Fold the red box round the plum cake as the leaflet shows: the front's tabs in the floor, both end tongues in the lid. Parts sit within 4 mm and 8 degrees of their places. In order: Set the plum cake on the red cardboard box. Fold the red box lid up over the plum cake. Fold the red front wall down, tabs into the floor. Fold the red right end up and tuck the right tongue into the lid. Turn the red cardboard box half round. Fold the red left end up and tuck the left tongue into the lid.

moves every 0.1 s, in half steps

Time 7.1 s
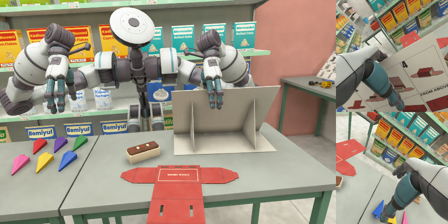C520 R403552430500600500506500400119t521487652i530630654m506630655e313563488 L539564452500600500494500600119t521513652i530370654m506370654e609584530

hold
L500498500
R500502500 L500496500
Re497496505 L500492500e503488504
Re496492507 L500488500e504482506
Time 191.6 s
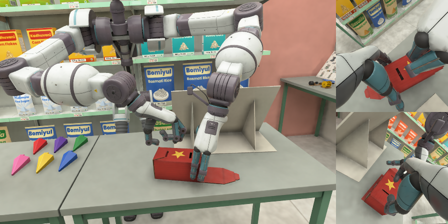C520 R493588408506600496600494499027t524525633i525591635m509554593e356528441 L521599402489589543527461588119t521514652i530370653m506369655e587489489

R496482504497474505500 L514480498
R499486502496472507500 L517482497
R502488501495472509500 L520482497
R504490500495470509500e530482489 L521482497
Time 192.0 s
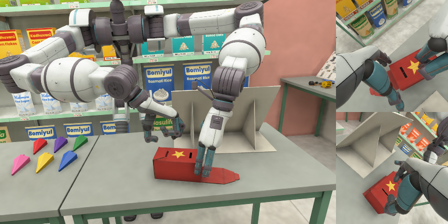C520 R492585408502600494598499520027t524525633i525591635m509554593e360526440 L525595401489589543527461588119t521514652i530370653m506369655e588488491

R506492501495468509500 L521480497499500502500
R507494499495468509500 L524478497500500504500e509492513
R509494500495466509500 L525480495500500504500
R509492500495466509500 L526480493498498504500
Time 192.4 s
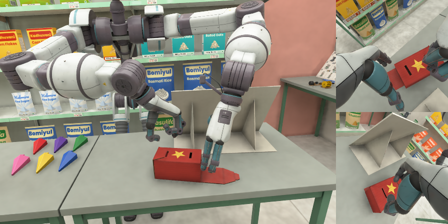C520 R494584408498599490590506544027t524525633i525591635m509554593e367523437 L529590400487589543528462588119t521514652i530370653m506369655e590487494

R512492499495466511500e547478490 L525482495498498504500
R512494499495466511500 L529482497500500504500
R513494500495466509500 L529482497500500504500
R512498499495466509500 L530484495500500504500
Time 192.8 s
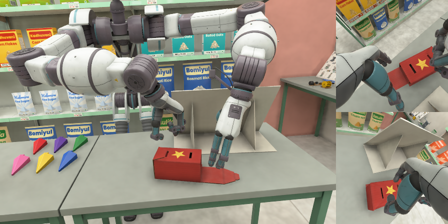C520 R496583408495599485575513565027t524525633i525591635m509554593e377520436 L535586399484589542529463589119t521514652i530370653m506369655e592487497

R510496498493466510500 L529484492500500504500
R510498498493466510500e546476494 L529484492498500504500
R511500501495468509500 L527486496498498504500
R511500501495470509500 L527486496499498506500
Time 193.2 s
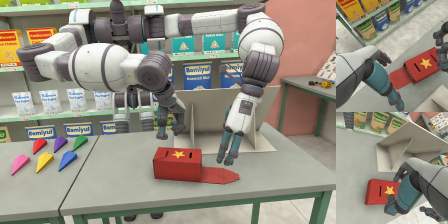C520 R498582407494598479556521581027t524525633i525591635m509554593e387516435 L541583398481589541529465589119t521514652i530370653m506369655e594488500

R512498499494472508500 L522486496
R513500500494472508500 L522488496498500504500e504494506
R511500501495474509500 L523488494498500504500
R511500501496476507500 L521490495
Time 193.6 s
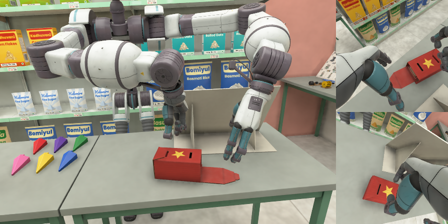C520 R501582407493596474537526589027t524525633i525591635m509554593e396514435 L546580397478589540530467589119t521514652i530370653m506369655e595488501

R510498498496478507500 L520492497501500503500
R509500500496480507500 L518492496500498504500
R509502500496482504500 L515492497
R509502500496484503500 L513496497499500502500
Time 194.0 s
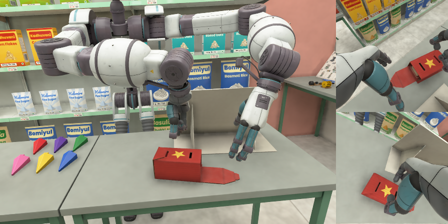C520 R503582407494595471522530593027t524525633i525591635m509554593e402512435 L550579396476588540530468590119t521514652i530370653m506369655e595488502

R505500498498490504500e517488502 L507498499
hold
hold
L498500499
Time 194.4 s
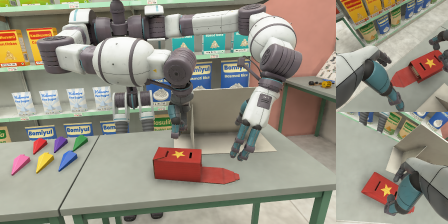C520 R503582407493595470519531593027t524525633i525591635m509554593e404511435 L550579396475588540531468590119t521514652i530370653m506369655e595489503

hold
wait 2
L500498500
hold
hold
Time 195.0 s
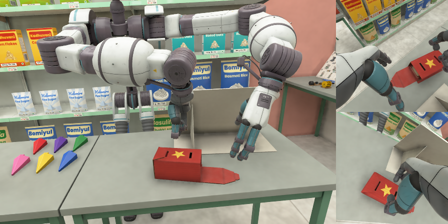C520 R503582407493595470519531593027t524525633i525591635m509554593e404511435 L550578396475588540531468590119t521514652i530370653m506369655e595488503

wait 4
Rt500499502i500502504m500500502
Rt500492512i500512514m499503519
Rt501478519i501526519m498517543
Rt500471516i503530513m497555555
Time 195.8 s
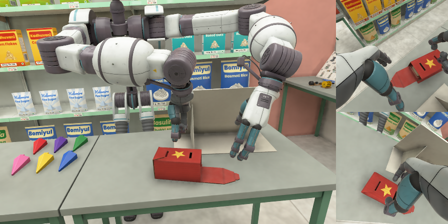C520 R503582407493595470519531593045t525516646i524605650m508557615e404511435 L550578396475588540531468590119t521514652i530370653m506369655e595488503

Rt499473507i506521505m498570540
Rt498483500m499557516
Rt497492499i503503500m500525502
Rt498496499i501503499m500509499
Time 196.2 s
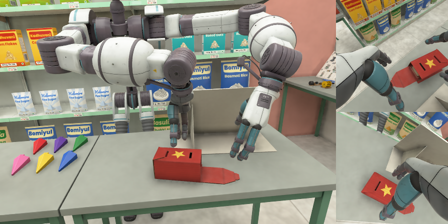C520 R503582407493595470519531593118t523489653i530627654m505627655e404511435 L550578396475588540531468590119t521514652i530370653m506369655e595488503

Ri500503499
Rt500499500
hold
hold
hold
